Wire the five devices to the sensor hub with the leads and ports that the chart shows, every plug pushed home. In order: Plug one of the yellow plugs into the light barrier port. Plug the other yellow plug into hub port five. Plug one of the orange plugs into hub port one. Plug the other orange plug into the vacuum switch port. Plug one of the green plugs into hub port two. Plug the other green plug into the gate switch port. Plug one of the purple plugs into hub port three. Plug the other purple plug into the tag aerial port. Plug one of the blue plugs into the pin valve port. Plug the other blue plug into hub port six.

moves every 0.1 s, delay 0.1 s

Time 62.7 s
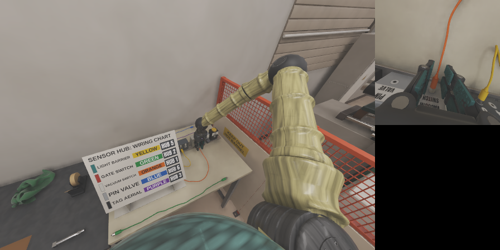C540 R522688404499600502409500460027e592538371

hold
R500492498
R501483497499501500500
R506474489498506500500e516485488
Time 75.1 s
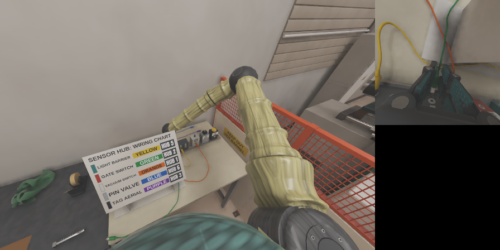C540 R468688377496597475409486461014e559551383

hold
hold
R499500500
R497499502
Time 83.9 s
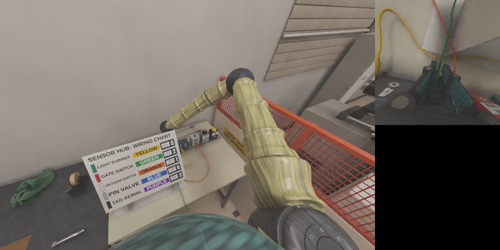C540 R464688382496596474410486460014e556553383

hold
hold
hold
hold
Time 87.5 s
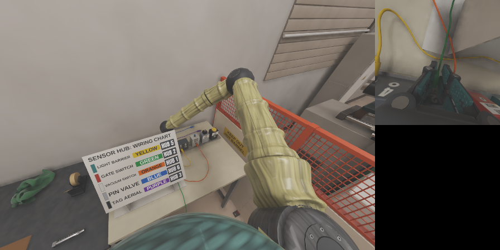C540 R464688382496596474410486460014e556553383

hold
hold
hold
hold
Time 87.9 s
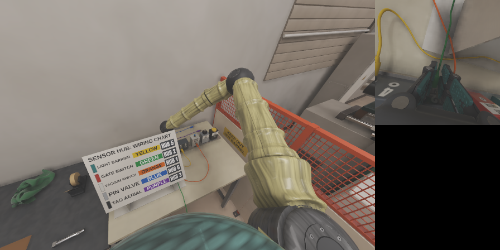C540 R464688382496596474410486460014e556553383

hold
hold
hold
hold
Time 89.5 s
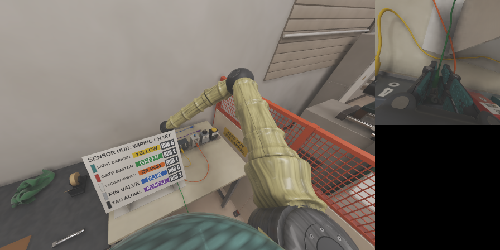C540 R464688382496596474410486460014e556553383

hold
hold
hold
hold
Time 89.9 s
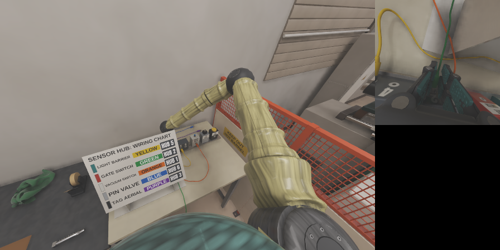C540 R464688382496596474410486460014e556553383

hold
hold
hold
hold
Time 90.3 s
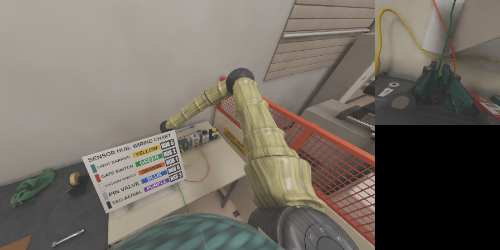C540 R464688382496596474410486460014e556553383

hold
hold
hold
hold
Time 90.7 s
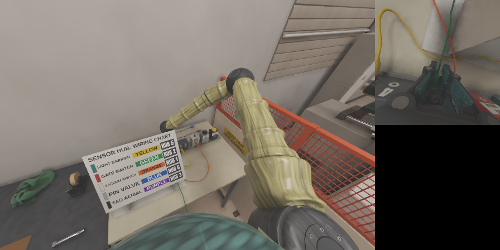C540 R464688382496596474410486460014e556553383

hold
hold
hold
hold
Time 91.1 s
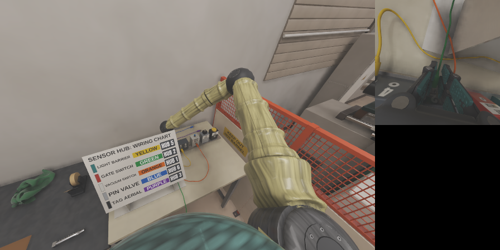C540 R464688382496596474410486460014e556553383

hold
hold
hold
hold
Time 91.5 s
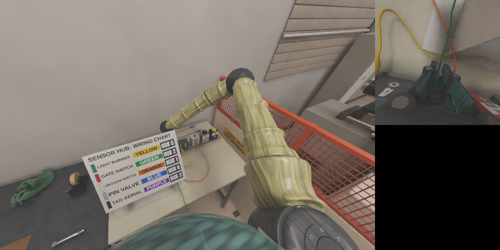C540 R464688382496596474410486460014e556553383

hold
hold
hold
hold
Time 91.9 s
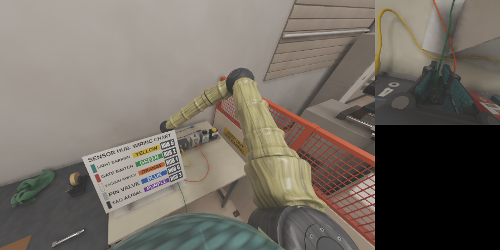C540 R464688382496596474410486460014e556553383

hold
hold
hold
hold
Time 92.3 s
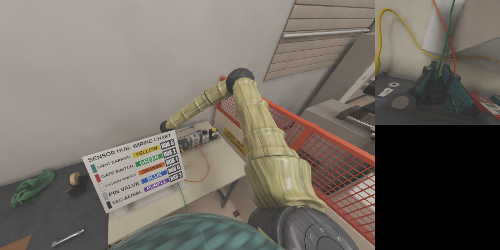C540 R464688382496596474410486460014e556553383

hold
hold
hold
hold
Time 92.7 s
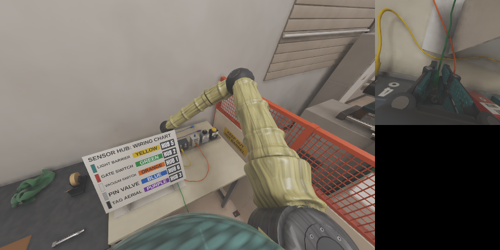C540 R464688382496596474410486460014e556553383

hold
hold
hold
hold
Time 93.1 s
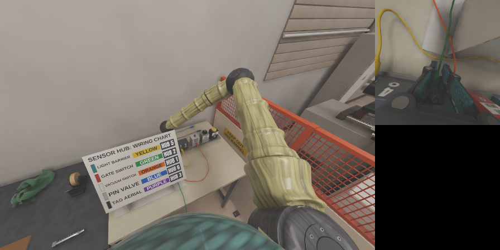C540 R464688382496596474410486460014e556553383

hold
hold
hold
hold
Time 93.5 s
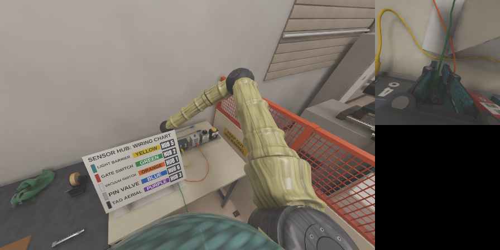C540 R464688382496596474410486460014e556553383

hold
hold
hold
hold
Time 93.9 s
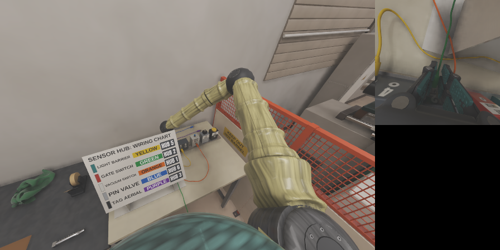C540 R464688382496596474410486460014e556553383

hold
hold
hold
hold
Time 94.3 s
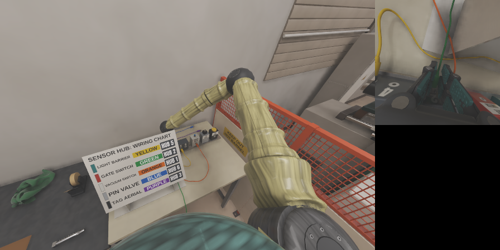C540 R464688382496596474410486460014e556553383

hold
hold
hold
hold
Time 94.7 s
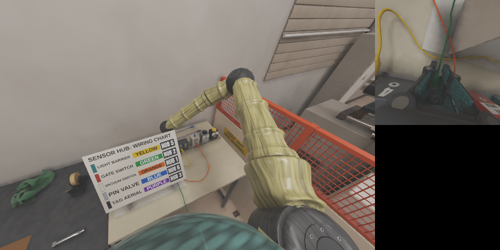C540 R464688382496596474410486460014e556553383

hold
hold
hold
hold
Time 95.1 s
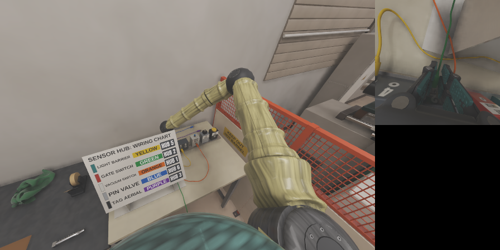C540 R464688382496596474410486460014e556553383

hold
hold
hold
hold
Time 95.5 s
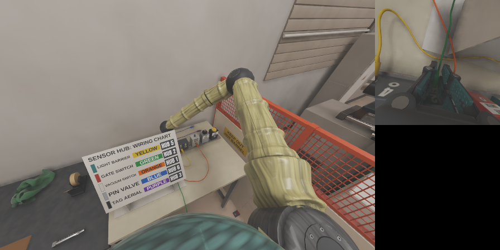C540 R464688382496596474410486460014e556553383

hold
hold
hold
R500499501501501500513
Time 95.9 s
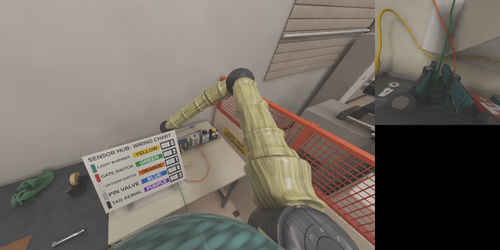C540 R464688382496596474410486460014e556553383

hold
hold
hold
hold
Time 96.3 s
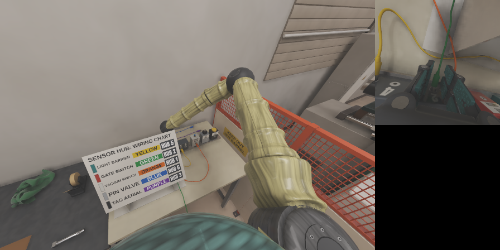C540 R464688382496597474409486460027e556552383

R501493502
R502483504501500500500
R510472506501502500500e520481494
R523466507501505500500e534479491
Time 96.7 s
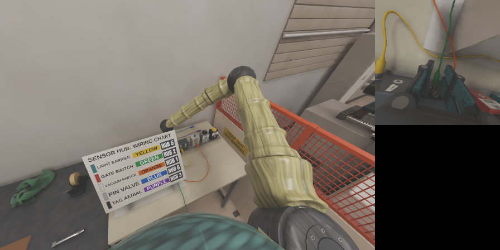C540 R465683384496597475409486461027e559548382

R538471506501508501500e546479488
R549482503502510501500e551484486
R554489497501512499500e553485483
R553492492501514498500e550485481
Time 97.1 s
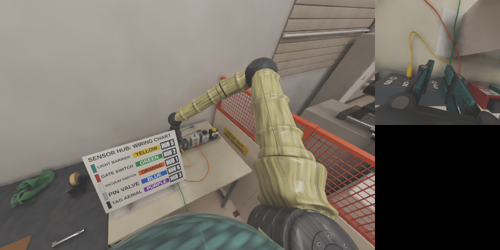C540 R482672386492597479405486472027e581540376

R548496483500516495500e538485483
R542499474498519493503e526484485
R533503466497521491500e510485490
R525506461495521489503e498486495
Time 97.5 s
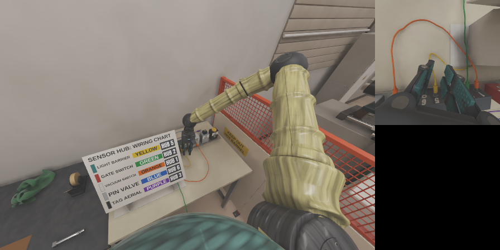C540 R502671377493598480400492498030e593533369

R519509458494521488500e489489500
R514510458493521488500e485493503
R512510457492520488500e483496505
R512510456491520488503e485499505
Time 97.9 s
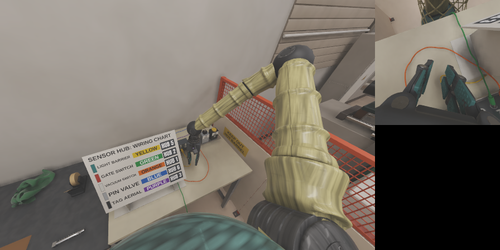C540 R510675360501596472405510528031e589530369

R512509455490521489500e488503505
R511509457490521490500e492505505
R512510457490520490500e495509505
R512510457490520490500e498512505
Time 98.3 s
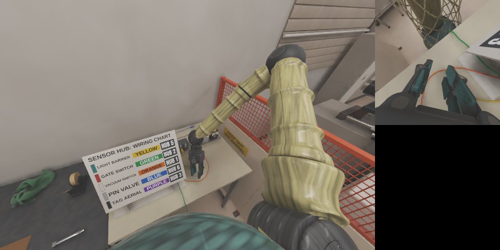C540 R515679341506591458420530553034e584532372

R511509458490520490500e502514505
R511509457489521491504e506518504
R511512457490521493500e511522503
R510514458490522495507
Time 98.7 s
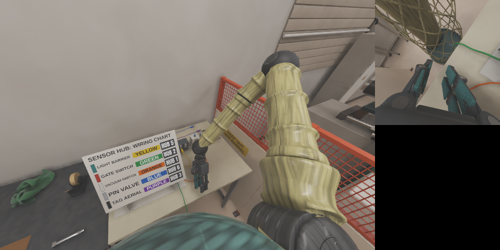C540 R520683322503582443445549568037e586538373

R508518460492523497500
R507522461494523500503
R504527464497523503500e520534500
R501533468501522506504e513536503
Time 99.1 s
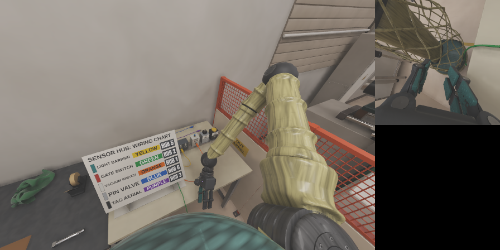C540 R523691305485576437471558576044e593551374

R499537476506519508500e493533509
R496536484510515509500
R493536489512512511504
R491538493515509513500e450544517
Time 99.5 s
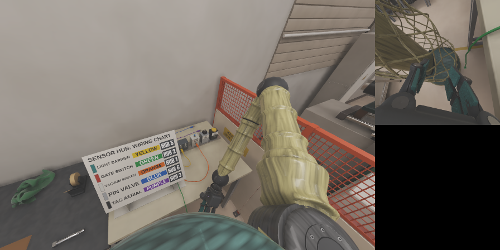C540 R521707295461578451486548587050e581565380

R491540497517507513500
R493537499515505513500
R495530500512504511503
R497521501509503509500
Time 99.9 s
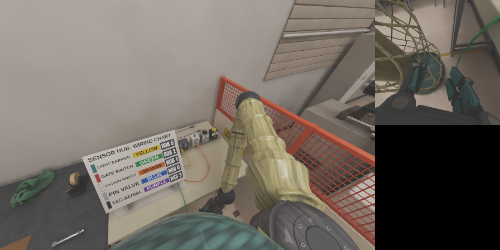C540 R518722294443577471489527595054e575586382

R497513501506502506500
R498507500
R499502500
hold
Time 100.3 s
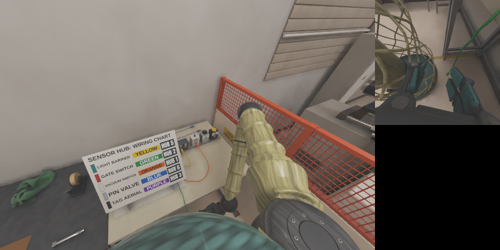C540 R518727294438575478490520597055e578593381

hold
R500509499497502502503e512510496
R501520498493504504505e527523489
R504533497491507508500e542539480
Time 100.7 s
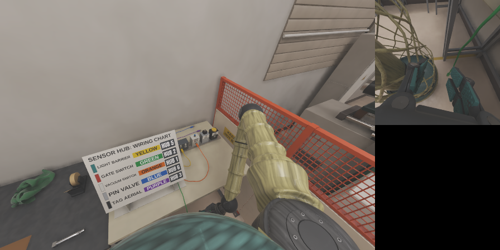C540 R518731294435572476492524597060e584597379

R506540498490509512504e541549475
R507543498492510515500
R505543499494511516503
R504542500497511518500e489561481
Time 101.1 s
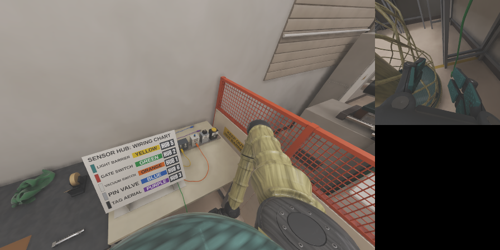C540 R519749293419555479499535594067e594619369

R503541501501512520500e475565480
R502537502505514521500e473568474
R501533503509515521503e477566468
R501529503512515521500e489563461
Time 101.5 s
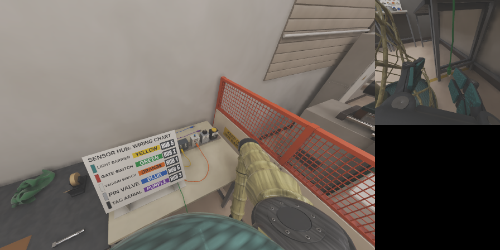C540 R521765294404528498507531595070e583647359

R500525504515515520500e501558455
R501521506516515519500e505551453
R500517506517515518500e501547453
R500512505516513515500e499538459
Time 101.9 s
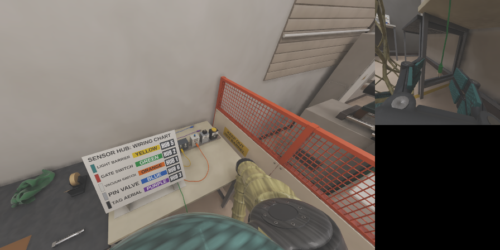C540 R521774297402498520520513597070e583669340

R499509504513511512500
R500507504510509509500
R499504502507507506500
R500502501504504503500
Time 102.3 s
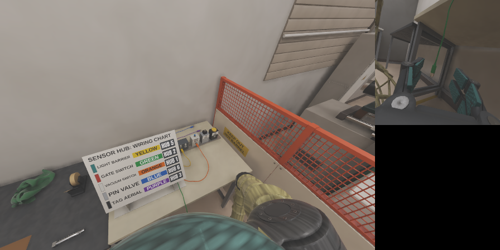C540 R521777298407480530531501595070e581679329

hold
hold
R499500500
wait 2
R491498501499500500496
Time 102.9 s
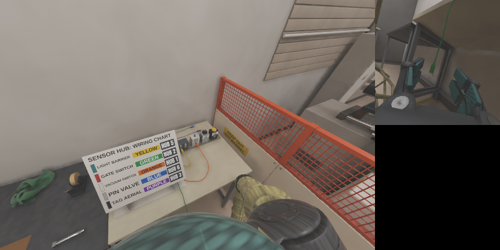C540 R521778298407479531532500595070e581679328

R481497502498500501489
R475496504
R474496504499499500492
R475495505499499500500
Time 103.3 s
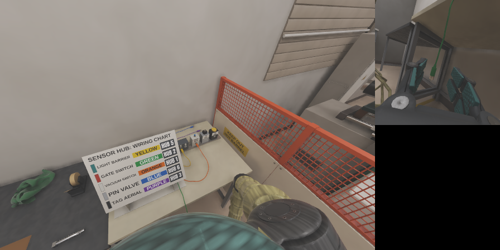C540 R513776299408479532532502595055e577679331

R477496505499500500496e493498506
R483497504e496498503
R489497503e497498503
R495498502
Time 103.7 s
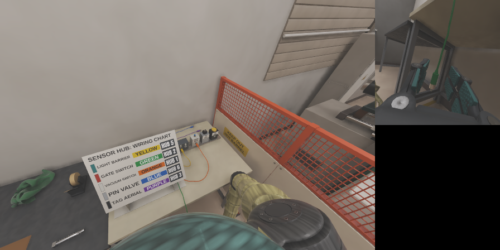C540 R504775301408479532532503595048e574678333

hold
hold
hold
R500500500500500500460
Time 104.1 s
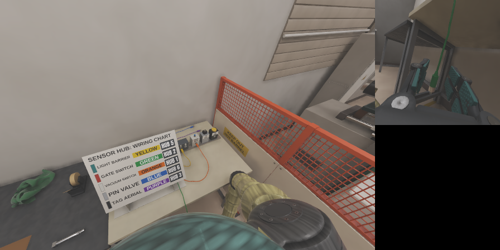C540 R503775302407479532532503595048e574678333

R499500500500500500460
R499500499500500500460
R500500499500500500473
hold
